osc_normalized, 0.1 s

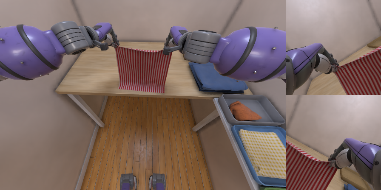R 604 -115 1064, 53 13 -84, 85 -2 53, 0, tips 16 41 125, 25 51 126, 4 48 126, -10 43 56. L 632 130 1065, 50 -20 -84, -83 16 -53, 0, tips 15 -41 125, 26 -50 126, 9 -52 127, -10 -43 55. Base. Head 0 54. Camera 155 0 1314, 58 0 -81, 0 -100 0

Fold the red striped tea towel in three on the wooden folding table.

[0.029, -0.002, -0.020, 0.000, 0.000, 0.000, 1.00, 0.000, 0.000, 0.000, 0.000, 0.000, 0.000, 0.000, 0.000, 0.000, 0.000, 0.000, 0.000, 0.023, -0.001, -0.027, 0.000, 0.000, 0.000, 1.00, 0.000, 0.000, 0.000, 0.000, 0.000, 0.000, 0.000, 0.000, 0.000, 0.000, 0.000, 0.000, 0.000, 0.000, 0.000, 0.000, 0.000]
